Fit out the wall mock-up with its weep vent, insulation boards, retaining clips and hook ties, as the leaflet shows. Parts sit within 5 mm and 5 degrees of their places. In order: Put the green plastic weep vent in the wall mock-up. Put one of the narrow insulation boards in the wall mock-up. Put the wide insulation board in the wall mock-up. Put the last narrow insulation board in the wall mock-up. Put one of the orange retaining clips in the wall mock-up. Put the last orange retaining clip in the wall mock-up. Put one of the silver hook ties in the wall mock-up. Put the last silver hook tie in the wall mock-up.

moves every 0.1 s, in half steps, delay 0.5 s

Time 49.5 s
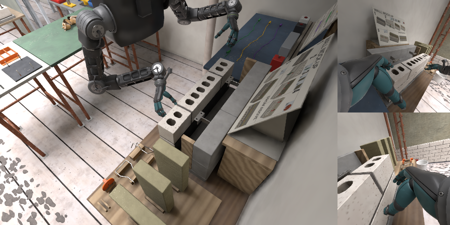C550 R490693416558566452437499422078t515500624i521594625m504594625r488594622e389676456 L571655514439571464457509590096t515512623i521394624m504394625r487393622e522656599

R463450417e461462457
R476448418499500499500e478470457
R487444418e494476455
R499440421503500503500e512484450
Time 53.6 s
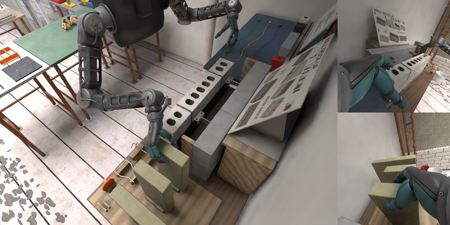C550 R492664338559567455439500421049t515514625i521577625m504577625r488578622e399660412 L571655514439571464457509590096t515512623i521394624m504394625r487393622e522656599

Ri499476493
Rt504546483i499473492m500485496
hold
hold
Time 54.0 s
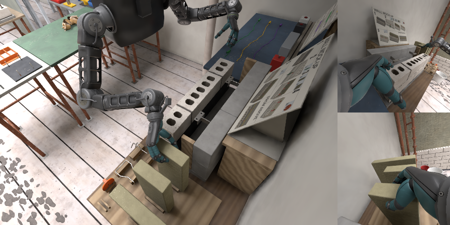C550 R492664338559567455439500421044t516516624i521575625m504575625r488575622e399660412 L571655514439571464457509590096t515512623i521394624m504394625r487393622e522656599

R500476500e501492490
R500450500499502499500e504486484
R500418500497500497500e512482479
R500400500499500496500e519480474
R500386500499500496500e525474468
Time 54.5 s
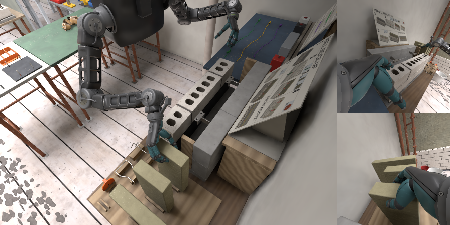C550 R492664338559567454439500421043t516516625i521575625m504575625r487574621e399660412 L571655514439571464457509590096t515512623i521394624m504394625r487393622e522656599

R500386500497500494500e529470467
R500386500e531468468
R499388501497500497500e536466468
R500386500496500496500t502546482e538460467
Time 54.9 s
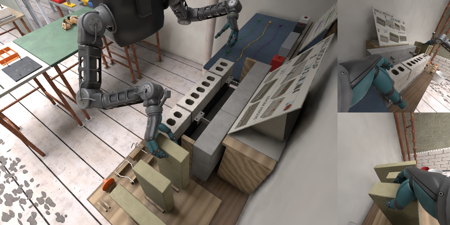C550 R492652338560566453438500421043t516516625i521575625m504574625r487574621e400657409 L571655514439571464457509590096t515512623i521394624m504394625r487393622e522656599

R500388500496500496500e540458467
R500386500497500494500e543452467
R500390503e543448470
R506398508497498497500e542448474
